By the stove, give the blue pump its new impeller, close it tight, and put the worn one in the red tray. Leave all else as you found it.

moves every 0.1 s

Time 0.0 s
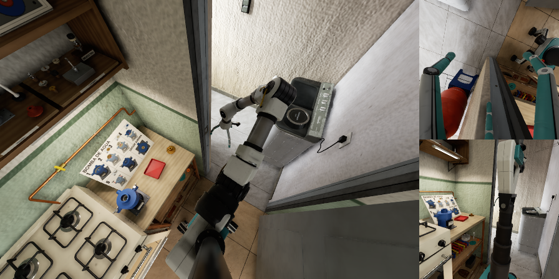C563 R523760388500600500437500422175t500404700i583548700m417548700e561613351

R500499498
B495502500
B483505500
B469509500
B462512501
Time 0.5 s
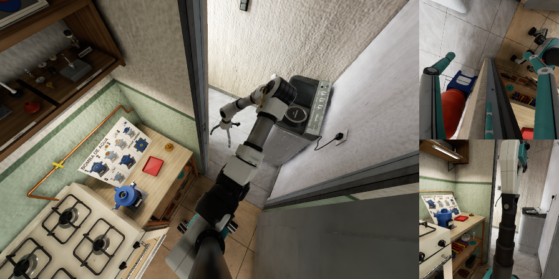C563 R523760387500600499437500422175t500404700i583548700m417548700e559613350

B465511501
B478507500
B492506500
R499502504 B500514500
B501529500
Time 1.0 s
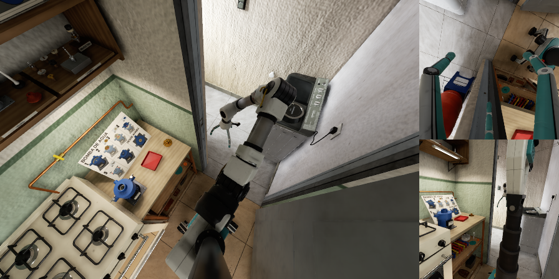C563 R522761387500600499437499422175t500404700i583548700m417548700e560613349

B501544500
B500555500
B500559500
B500557500
B500548500
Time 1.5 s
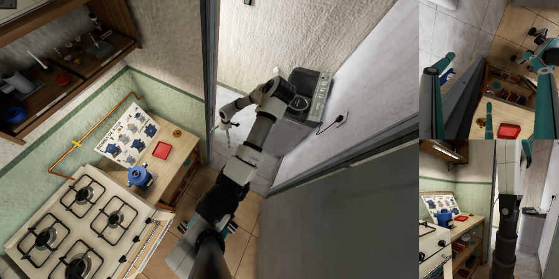C563 R522759387501600500437501422175t500404700i583548700m417548700e562612353

B500536501
B500520501
hold
hold
hold
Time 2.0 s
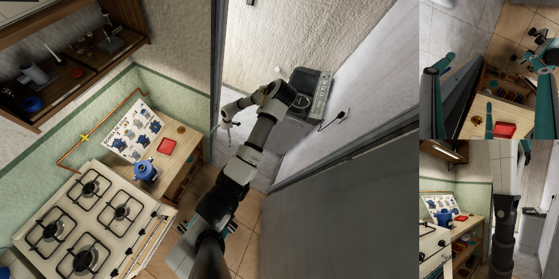C563 R525760391500600500437500422175t500404700i583548700m417548700e563615353

hold
hold
hold
hold
hold
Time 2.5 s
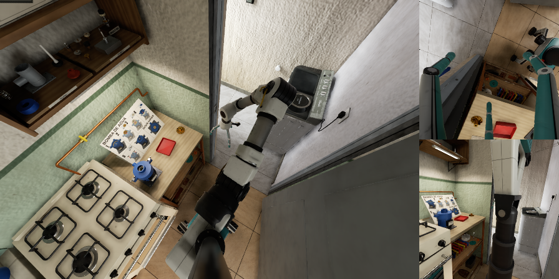C563 R523760388500600500437500422175t500404700i583548700m417548700e561613351

hold
hold
hold
hold
hold
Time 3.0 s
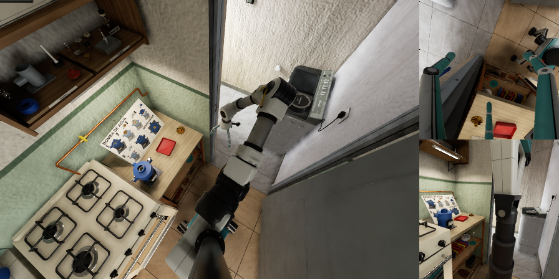C563 R523760388500600500437500422175t500404700i583548700m417548700e561614351

R494494492
R488489484
R479483476
R472479471
R468477469
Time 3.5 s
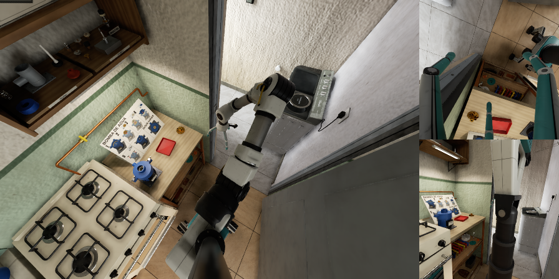C563 R516755381500600500437500422175t500404700i583548700m417548700e556608350

R466477469
R465479470
R465481471
R465484473
R465486474
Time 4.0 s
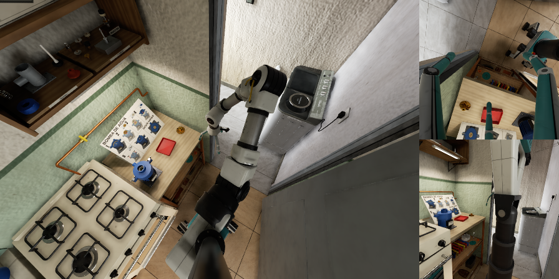C563 R502747370500600500437500422175t500404700i583548700m417548700e545598349

R464487476
R463487477e481496502
R461488480e489503505
R459488482e494509509
R457489485e492511511
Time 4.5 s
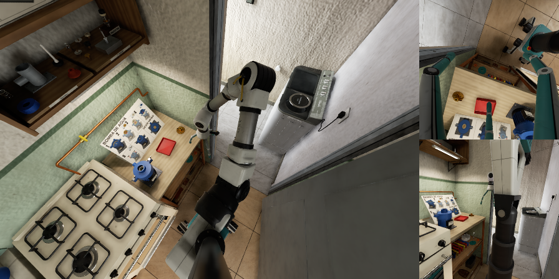C563 R486743362500600500437500422175t500404700i583548700m417548700e535595350

R455489487e491514513
R453490488e490518515
R452490490e486518514
R451491493e483519515
R449492495e477517514
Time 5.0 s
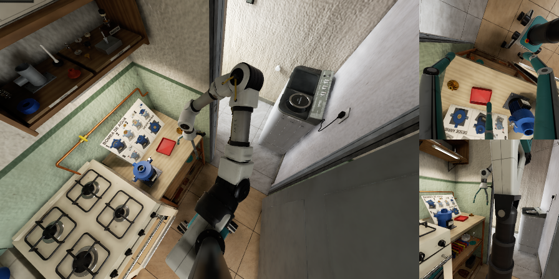C563 R466739359501600500437500422175t500404700i583548700m417548700e528600355

R447493497e475520515
R446493498e475524515
R445494499e472524514
R446495501
R452496502e467513506
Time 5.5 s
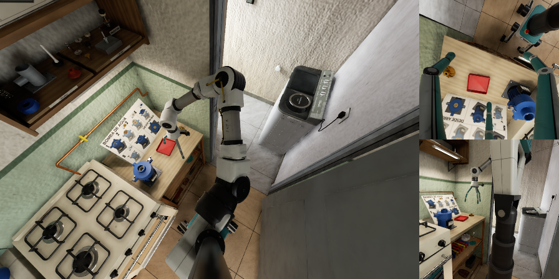C563 R444737359501600500437500422175t500404700i583548700m417548700e515607359

R461497502e475513505
R476498501
R489499500
hold
hold
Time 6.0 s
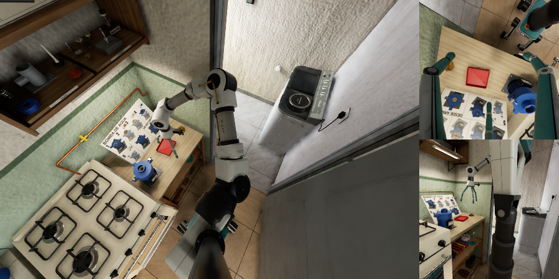C563 R436737360500600500437500422175t500404700i583548700m417548700e508610361

hold
hold
hold
R500497497
hold
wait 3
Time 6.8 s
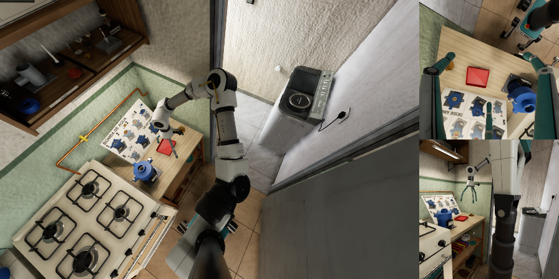C563 R436736360500600500437500422175t500404700i583548700m417548700e508610360

R494498494500502500500t500503501i497498501m503498501e496504501
R485497489500504500500t500510503i488493504m512493504e489506501
R474497483500507500500t500504500i496498500m504498500e479508501
R465497479501509500500t500508502i489494503m511494503e473512501
R461497476501510500500t500496498i505503497m495503497
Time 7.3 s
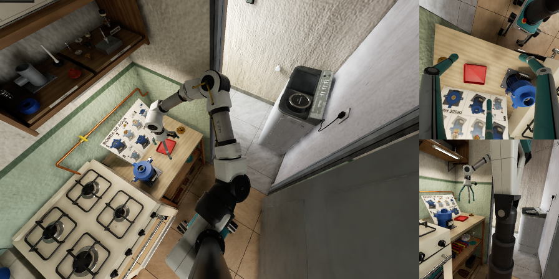C563 R427736355500600500431500428158t500413702i573542702m427542702e502611360

R460497475500511500500t500501499i501500498m499500498e467511497
R459496475500511500500t500499498e469515498
R459496475500511500500t500505499i498499499m502499499e474527504
R458496475500511501500i496498500m504498500e478539509
R466496479500509501500t500504500i496498500m504498500e484538510
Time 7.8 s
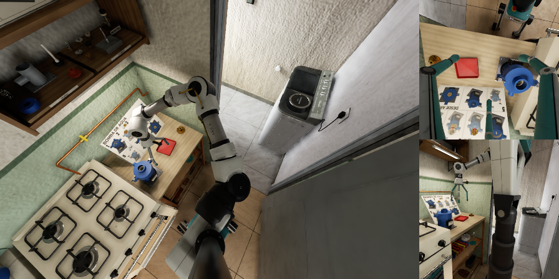C563 R411735346501600500421501439157t500415699i573542700m427542700e489618360

R479497487500506501500t500505501i495497501m505497501
Rt500515502i482490503m518490503
Rt500501500i499500500m501500500
Rt500505500i493496500m507496500
Rt500493499i509505498m491505498
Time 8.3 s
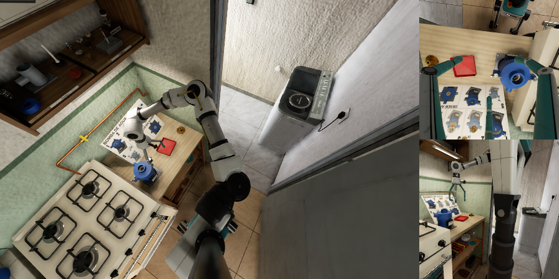C563 R407735344500600500418500442136t500424700i563537701m437537701e486625362

hold
R501499499t500495499
R503497501
R508495507502501499500
R515491514503502499500
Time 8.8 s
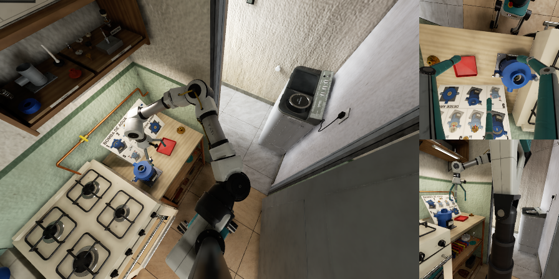C563 R408734345500600501418501443150t500418699i570541700m430541700e487624362

R522487522504503498500
R530483528505504498500
R538480534506504497500
R545477537507505497500
R552475538507506496500
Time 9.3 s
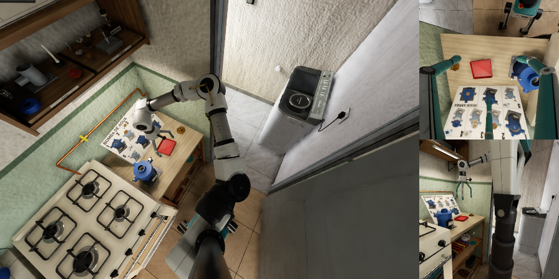C563 R423727359504600509415508448150t500418699i570541700m430541700e499618363

R559474538507507496500
R564474536506508495500e556484498
R569476532506508495500
R572478525504509495500e563491494
R573481518503508496500
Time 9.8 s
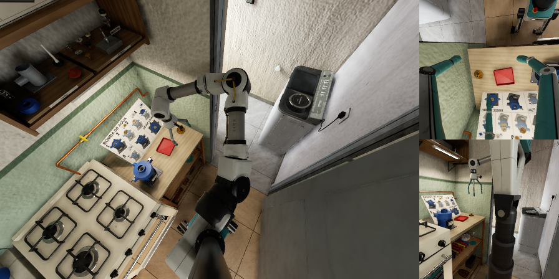C563 R451717373510598515410516459150t500418699i570541700m430541700e523612362

R572486510501508496500e567504492
R569491502500507497500
R564497494498506498500e563518490
R557502486497505499500
R549507478496503499500
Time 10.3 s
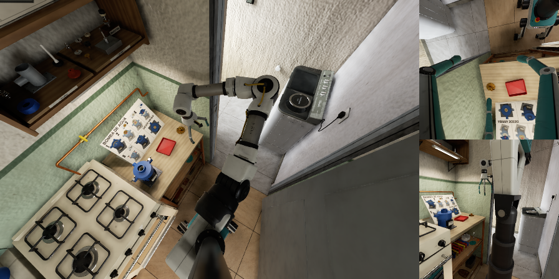C563 R477715373513598513407516467150t500418699i570541700m430541700e551617358

R540511472495501500500e548538492
R530513468495499501500
R521514465494497501500
R513515462494495502500
R506514461494493503500e521551497
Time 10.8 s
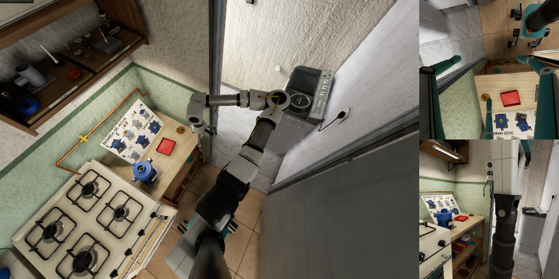C563 R488721359510599505408511463150t500418699i570541700m430541700e567633355

R500513462495492503500e516554500
R495511463496491504500
R491509465497491504500e503546503
R488507467498491504500e499544503
R487506469498491503500e496543504
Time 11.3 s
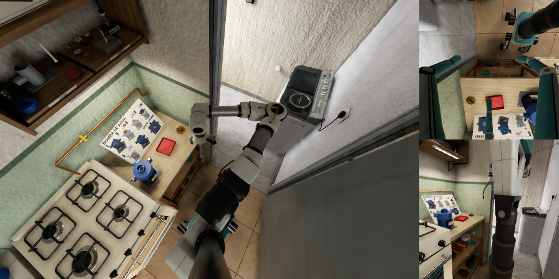C563 R486725345504600501413504451150t500418699i570541700m430541700e571652355

R487502474499491503500
R488502477499492502500
R490501481499494502500e495510502
R492500485500495502500
R495499490500497501500
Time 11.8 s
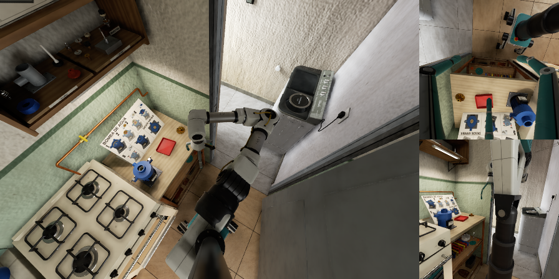C563 R482727337500600500418500442150t500418699i570541700m430541700e567666357

R497499493
hold
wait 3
R498499498
R497499497
R496499497
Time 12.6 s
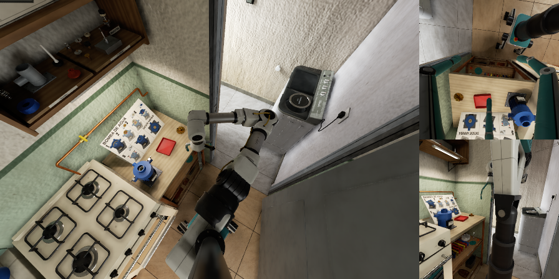C563 R482727337500600500419500442150t500418699i570541700m430541700e566667357

hold
hold
hold
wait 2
R496499498499500501500e505489498
R493500498498501501500e503492500
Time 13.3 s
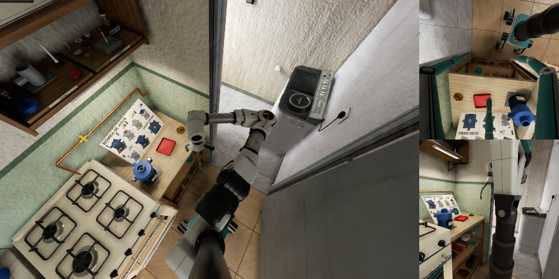C563 R481727336500600500419500442150t500418699i570541700m430541700e565669357

R488502497497502502500
R483504497495503502500e496503502
R477505497493503503500e492506503
R472506496492503504500e489508504
R466507495491504504500e484512505
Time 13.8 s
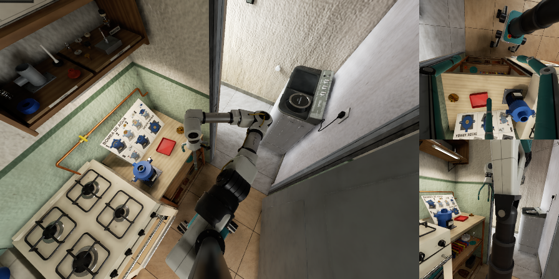C563 R474729336496600492417493445150t500418699i570541700m430541700e561673359

R461507494490504504500e479514507
R456508493490503504500e473514508
R451508492490502504500e468514509
R448507490490502504500e462512510
R445506489491501503500e456509511
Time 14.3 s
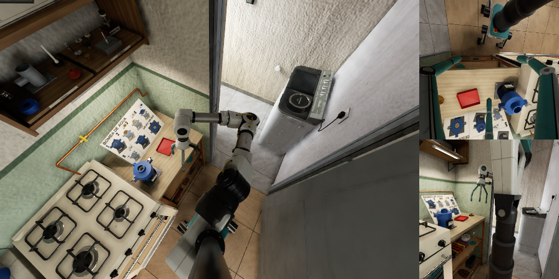C563 R455733332491597478415481450150t500418699i570541700m430541700e547681363

R443505488492500501500e451504512
R441504488494499500500e446498511
R441503488e444492510
R442503488499499499500e443486509
R444501490501499498500e442480507
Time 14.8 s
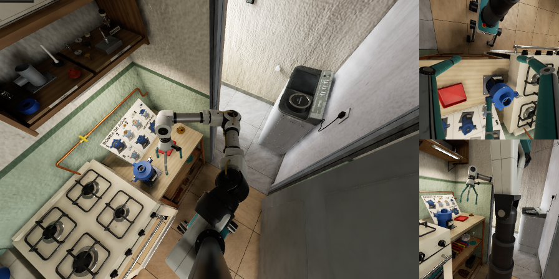C563 R431735328491595470416477452150t500418699i570541700m430541700e523680367

R447500493503499497500e443474505
R449499497505500497500e445469503
R453498501508500497500e448465500
R457496506510501497500e452462498
R461493510511501497500e455461495
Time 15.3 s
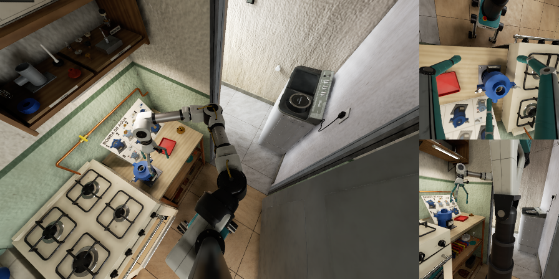C563 R411735328497597476415485450150t500418699i570541700m430541700e499668369

R465492513511502498500e462461494
R470490516512502498500e466462492
R474490517512502499500e472464492
R478489517511502499500
R482490515509502499500
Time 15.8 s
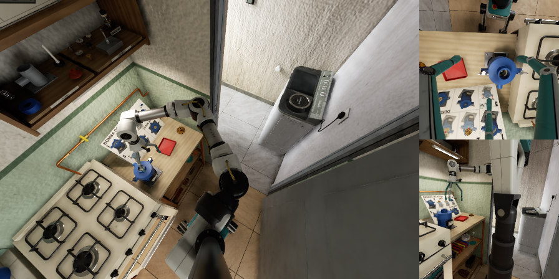C563 R399733336500600492413496450150t500418699i570541700m430541700e485653366

R486490513508502500500e485478493
R490492510506502500500
R494494506
hold
R499498500501500500500
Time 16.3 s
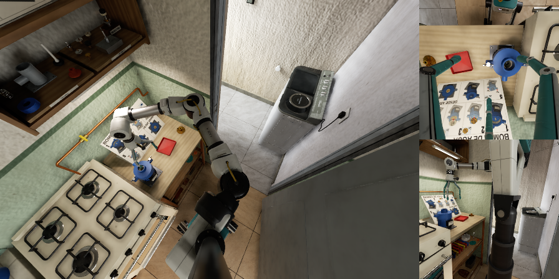C563 R395729341500600499412500452150t500418699i570541700m430541700e480646364

hold
hold
hold
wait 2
R502499499
hold
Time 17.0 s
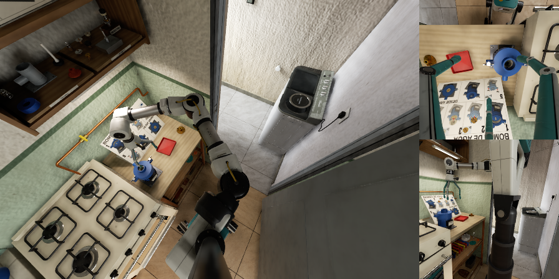C563 R395729341500600500412500452150t500418699i570541700m430541700e480646364

hold
hold
hold
R500501498t500504500i498499500m502499500
R500504499t500508500i494497500m506497500
R500508499t500512500i491495500m509494500
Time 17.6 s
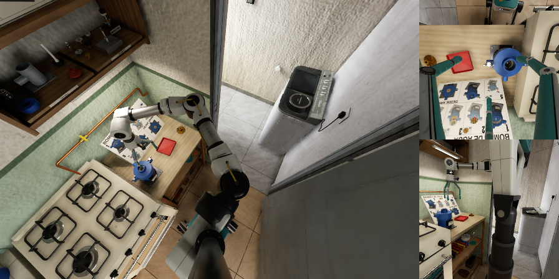C563 R395729341500600500412500452143t500423699i568539700m432539700e480646364

R500510498t500512500i490494500m510494500
R500512498t500512500i490494500m510494500
R500513498t500512500i490494500m510495500
R500513498t500512500i490494500m510495500e499505500
R499513499t500512500i490494500m510494500
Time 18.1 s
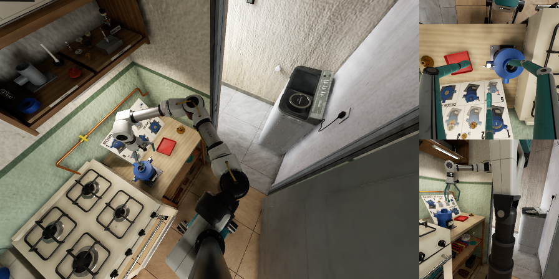C563 R395735341500600500412500452105t500443699i552530700m448530700e480649364

R499512499t500512500i490494500m510494500
R500513499t500512500i490494500m510494500
R500513499t500512500i490494500m510494500
R500513498t500512500i490494500m510494500
R500513498t500512500i489494500m510494500
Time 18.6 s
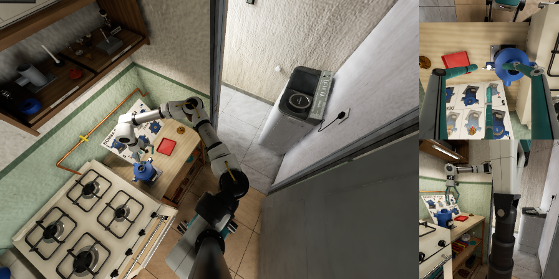C563 R395742342500600500412500452067t500463700i536520700m464521700e479652363

R500513497t500512500i489494500m511494500
R500513498t500505500i489494500m511494500
R500512498t500505500i495497500m505497500
R500511499t500503500i495497500m505497500
R500509499t500505499i495497498m505497498
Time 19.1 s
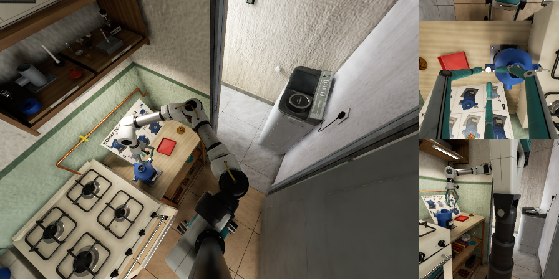C563 R395747341500600500412500452039t500476700i523513700m477513700e478655363

Rt500512497i484491495m516491495
R500502498t500500501i499500500m501500500
Rt500496501i504502502m496502502
hold
hold
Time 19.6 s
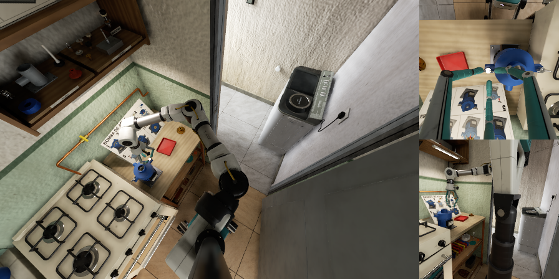C563 R395749341500600500412500452033t500477699i519511699m480511699e478656363

hold
R500501499
R501505499i499499500m501499500
R501509499t500501500i500501500m501500500
R501511499i500501500
R500512499i501500500
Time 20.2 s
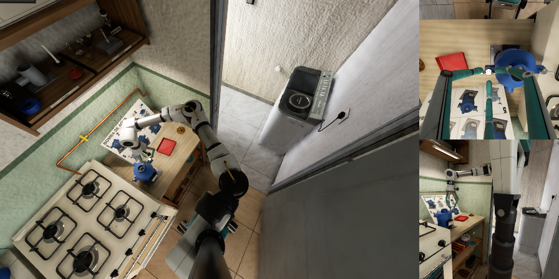C563 R395752342500600500412500452033t500477699i519512700m481511699e478657363

R500512498i499499500m501499500
R500511498i500499500m500499500
R500509498
Rm499500500
hold
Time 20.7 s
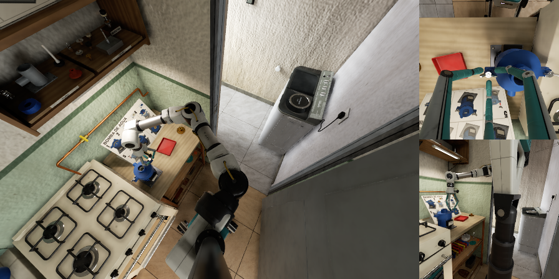C563 R395756341500600500412500452032t500477699i519511699m481511699e478659363

hold
hold
Rt500504500i495498500m505498500
R500499499
Rt500504500
Rt500504500i496497500m504497500
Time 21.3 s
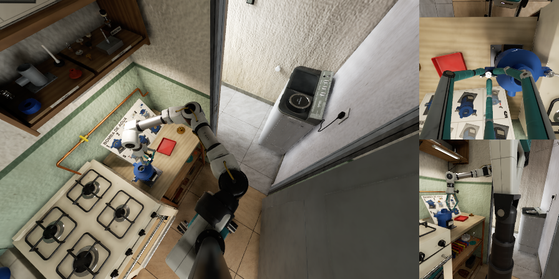C563 R395756342500600500412500452022t500482699i515509700m485509699e478659363

Rt500504500i496497500m504497500
Rt500504500i496497500m504497500
Rt500499500i495498500m504498500
Rt500499500i495498500m501500500
Ri494498500
Ri493497499
Rt500501500i496499498m502499499
Rt500514495i480490490m519489492
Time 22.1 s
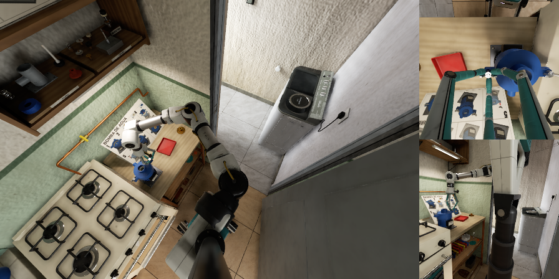C563 R395756342500600500412500452015t500484699i511505700m488506700e478659363

Rt500528488i463480479m536480481
Rt500531486i458477475m540477477
R500498499500498501500t500524490i465481481m533481482
R500498498500488501500t500523491
R500498498500477500500
R500498498501469500500
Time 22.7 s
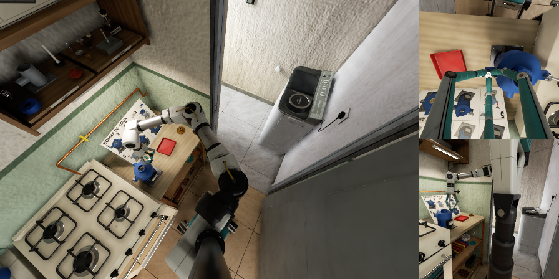C563 R395757342500600500418500443010t500487698i509505700m490505699e478660363

R500498498501465500500
R500498499500464500500t500525490i465477480m538483481
R500498499500464500500t500528488i462474476m542482477
R500498499500464500500t500532486i458472472m546480473e499498500
R500498499500463500500t500533485i456471470m548478471
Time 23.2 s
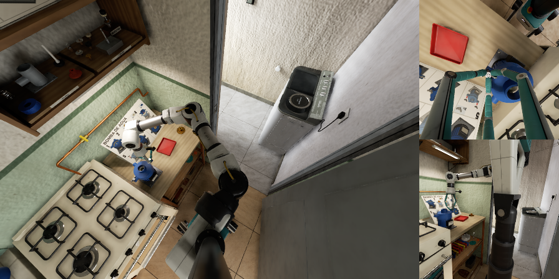C563 R395756341500600500456500410010t500487698i508506699m489504699e478660363

R499498499500463500500
R499498499500465500500t500530487i459472474m544480475
R499498498501475500500t500531486i458472472m546480473
Rt500533485i456470470m548478471
hold
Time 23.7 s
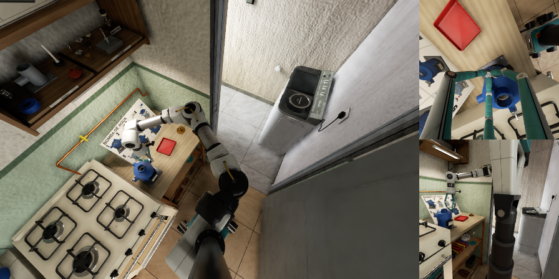C563 R394756341500600500497500400010t500487698i509505699m490505699e477659363

Rm547478471
hold
hold
R500498499500481501500
R500498499500461501500t500530487i457475474m541479476
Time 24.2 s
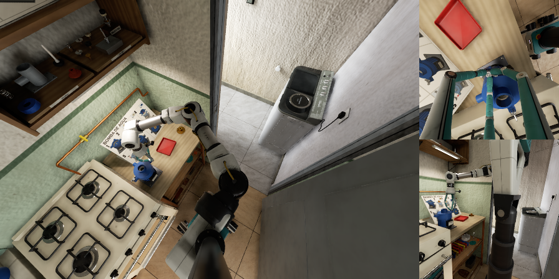C563 R394756341500600500502500400010t500487698i511503700m493507698e478659362

R501498499500446500500t500522492i464481481m530483484
R501498498500441500500t500522491i463483481m528481484
R501498496500439500500t500524489i469495484m516476486
R503499497500439500500t500528487i464493481m517474484
R503499498500439500500t500531485i461491477m519472481e500499500
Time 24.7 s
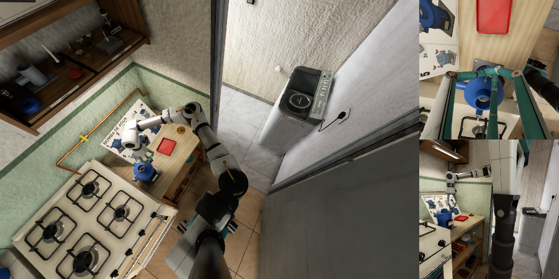C563 R394756341499600499574500433013t500490697i504488694m514508692e478660363

R503499499500439499500
R503499500501439500500t500533485i459490477m520471481
R502499500501439500500
R502499500501439500500m521472481
R501499501500440500500
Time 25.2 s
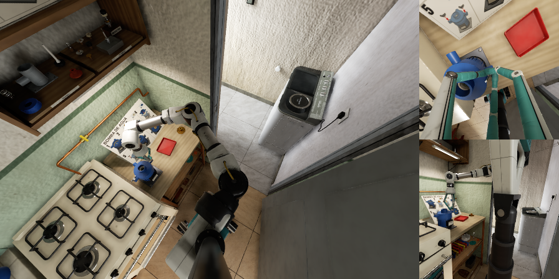C563 R394756341500600499599500514013t500491697i504488695m515508692e478660363

R501499501500440500500
R500499502500439500500
R500499502500439501500
R499499501500439501500
R498499501500439501500
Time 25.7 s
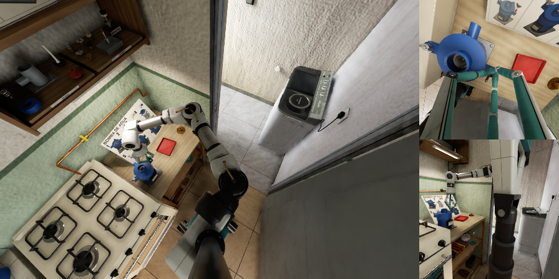C563 R395756341501600500554500584013t500491697i504489695m515509692e478660363

R497499501500439501500e499498500
R497499501500439501500
R496499500500439501500
R496499499500439500500
R496499499500439500500
